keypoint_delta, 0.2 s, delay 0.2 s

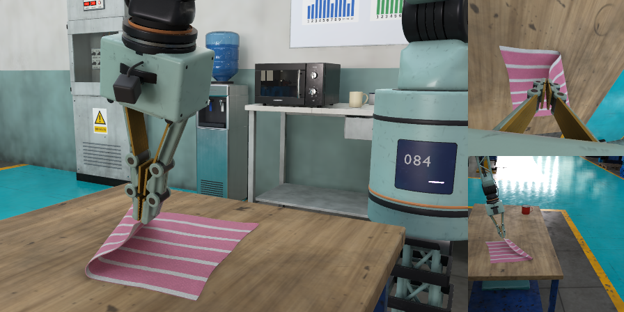R -128 185 614, -15 94 29, -89 -26 37, 2. Camera 1026, 0 18 98, 100 0 0

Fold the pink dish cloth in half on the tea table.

R552483443491495518492485532
